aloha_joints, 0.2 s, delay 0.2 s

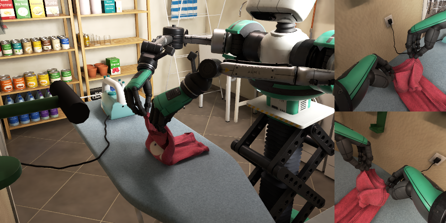R joints 103 47 -92 98 82 -48 46, 585 -65 1018, -4 35 -94, 96 27 6, 0, tips 16 43 122, 22 57 125, 5 55 124, -12 51 122, -28 53 109. L joints 107 44 -95 97 84 -48 48, 580 45 1020, -6 -34 -94, -96 29 -4, 0, tips 16 -45 122, 21 -58 125, 4 -54 124, -12 -52 121, -28 -54 109. Torso joints 239. Base. Camera 963 750 1388, -45 -80 -38, -87 50 -2
[1.861, 0.761, -1.665, 1.699, 1.475, -0.837, 0.834, 0.00, 0.016, -0.045, 0.122, 0.021, -0.058, 0.125, 0.004, -0.054, 0.124, -0.012, -0.052, 0.121, -0.028, -0.054, 0.109, 1.800, 0.814, -1.600, 1.714, 1.435, -0.846, 0.808, 0.00, 0.016, 0.043, 0.122, 0.022, 0.057, 0.125, 0.005, 0.055, 0.124, -0.012, 0.051, 0.122, -0.028, 0.053, 0.109, 0.239, 0.000, 0.000, 0.000]

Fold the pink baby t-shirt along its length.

[1.841, 0.730, -1.662, 1.640, 1.473, -0.823, 0.809, 0.00, 0.017, -0.057, 0.117, 0.020, -0.048, 0.121, 0.004, -0.053, 0.123, -0.012, -0.052, 0.122, -0.028, -0.054, 0.109, 1.782, 0.778, -1.595, 1.645, 1.448, -0.837, 0.771, 0.00, 0.017, 0.057, 0.116, 0.021, 0.045, 0.121, 0.005, 0.051, 0.123, -0.012, 0.051, 0.122, -0.028, 0.053, 0.109, 0.239, 0.000, 0.000, 0.000]
